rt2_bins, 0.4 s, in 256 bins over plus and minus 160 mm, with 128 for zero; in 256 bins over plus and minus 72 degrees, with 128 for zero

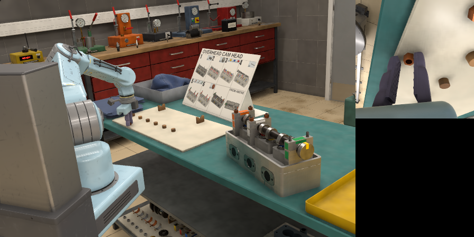R 643 200 25, 0 0 -100, 99 12 0, 20. Base. Camera -688 -627 535, 87 39 -32, 38 -92 -9

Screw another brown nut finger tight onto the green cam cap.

0 128 128 127 128 128 128 254 128 128 128
